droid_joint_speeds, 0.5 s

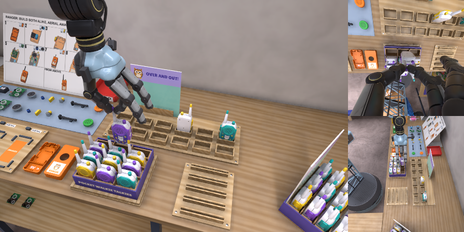R joints -34 32 -6 110 -5 38 96, 613 283 223, 6 -10 -99, 46 -88 11, 1, tips 0 -13 175, 30 94 176, 0 11 178, -30 95 176. Torso joints 604. Camera 341 -167 650, 57 48 -67, 66 -75 3

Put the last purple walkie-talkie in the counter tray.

[-0.02, 0.02, 0.00, 0.02, 0.00, -0.04, 0.02, 1.00, 0.000, 0.000, 0.000, 0.000, 0.000, 0.000, 0.000, 0.000, 0.000, 0.000, 0.000, 0.000, 0.000]
